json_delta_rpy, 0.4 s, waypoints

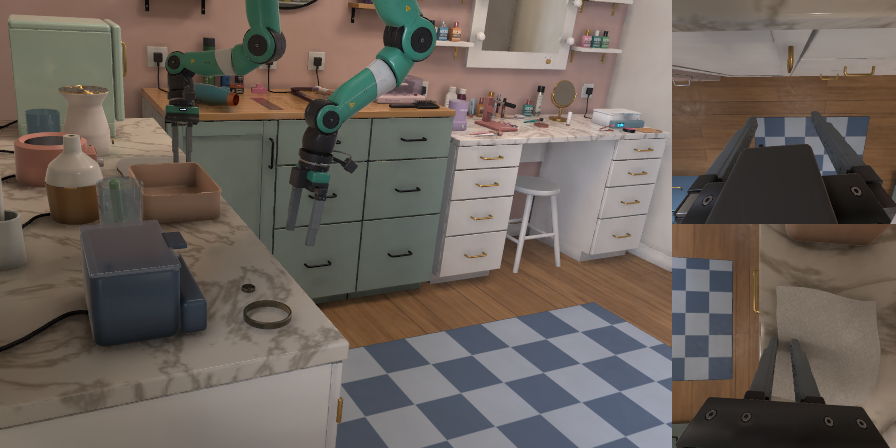R 149 -237 917, 12 38 -92, 98 -17 5, 19. L 35 199 875, 15 0 -99, 0 -100 0, 80. Base. Camera 602 1260 1349, -49 -80 -35, -86 50 7

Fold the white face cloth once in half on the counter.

{"right": {"position": {"x": -1.3, "y": 0.4, "z": -1.0}, "rotation": {"roll": -0.3, "pitch": 0.4, "yaw": 0.0}, "grip": 0.00}, "left": {"position": {"x": -0.5, "y": 0.3, "z": 0.2}}, "base": {"forward": -0.2, "left": 0.1, "turn_left": 0.0}}
